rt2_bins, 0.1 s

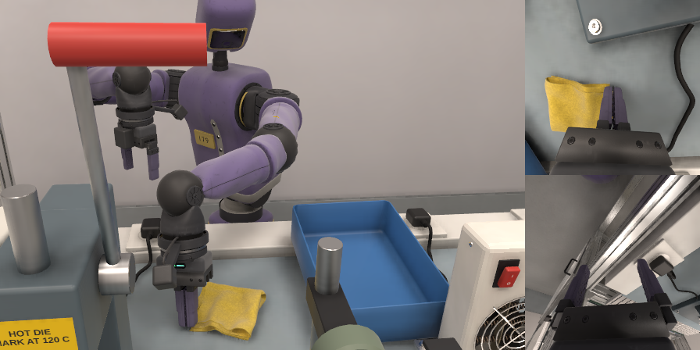R 355 47 110, 0 0 -100, 0 100 0, 68. L 518 349 16, 17 20 -96, 46 -88 -10, 1. Camera 870 755 468, -72 -57 -40, -62 78 2

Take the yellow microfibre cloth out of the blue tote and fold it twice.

0 128 128 128 128 128 128 0 128 129 128 117 124 126 255
